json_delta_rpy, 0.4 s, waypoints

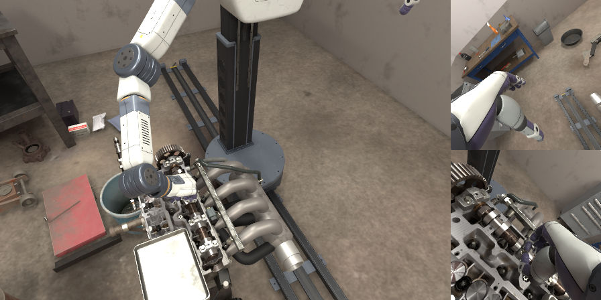R 435 -474 740, 0 -1 -100, -20 98 -1, 0, tips 18 35 105, 19 56 107, 7 43 72, -9 40 63, -21 39 57. L 625 -13 1258, 0 0 -100, -100 0 0, 96, tips 15 12 123, 21 -106 124, 4 -106 125, -13 -107 122, -28 -104 102. Base. Camera 920 -563 1474, -61 29 -74, 44 90 -1

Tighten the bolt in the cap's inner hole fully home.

{"right": {"position": {"x": 0.1, "y": -4.3, "z": -0.5}, "rotation": {"roll": 0.1, "pitch": -0.5, "yaw": -51.1}, "thumb": {"thumb_x": 0.1, "thumb_y": 4.6, "thumb_z": -1.3}, "index": {"index_x": 0.5, "index_y": -5.6, "index_z": -1.9}, "middle": {"middle_x": 0.0, "middle_y": 0.0, "middle_z": -4.9}, "ring": {"ring_x": 0.0, "ring_y": 0.5, "ring_z": -3.2}, "little": {"little_x": 0.0, "little_y": 0.3, "little_z": -2.5}}, "left": {"position": {"x": 0.0, "y": -0.3, "z": 0.0}}, "base": {"forward": -0.1, "left": -0.1, "turn_left": 0.0}}
